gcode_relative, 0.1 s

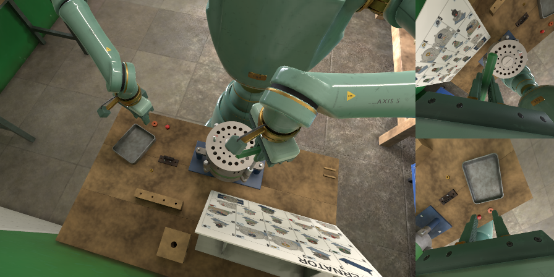R 367 -334 891, -1 0 -100, -33 -94 0, 33. L 464 43 1091, 1 -1 -100, -85 -53 0, 14. Base. Camera 675 -20 1574, -40 -11 -91, -28 96 0

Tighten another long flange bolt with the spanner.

T2 G91 G1 X-0.6 Y-1.0 Z-0.5 A0.3 B-0.2 C-7.7 S0.0
